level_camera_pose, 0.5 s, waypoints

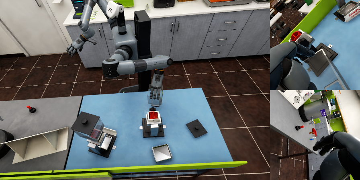R -565 689 989, -58 80 14, -50 -22 -84, 86, tips 16 -4 124, 28 98 125, 6 98 124, -17 98 121. L 86 781 602, 0 100 0, 23 0 97, 96, tips 16 16 121, 30 -111 121, 6 -107 124, -18 -108 121. Base. Camera 1707, -5 78 62, 100 7 0
R359672497442580514450478416086t500500500i500500500m500500500r500500500 L522695401500600500523500597096t500500500i500500500m500500500r500500500 B500500500

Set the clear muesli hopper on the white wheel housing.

Ri500499500m500499500 L522690401500600500517500598093t499479503i499520506m500509501r501508502
